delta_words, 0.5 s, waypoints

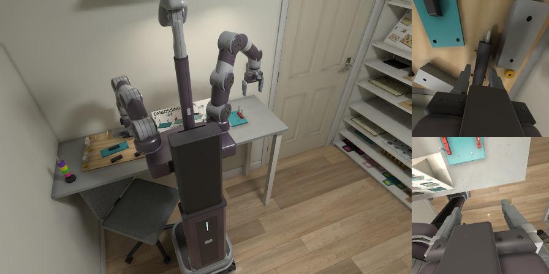R 235 764 1301, 0 100 0, 94 0 34, 94. L -564 1045 1319, 0 100 0, -28 0 96, 43. Base. Camera 1094, -3 65 76, 100 5 0

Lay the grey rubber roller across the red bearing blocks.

R right 0 L right 1 down 24 away 2 tipaway 0 B500500500
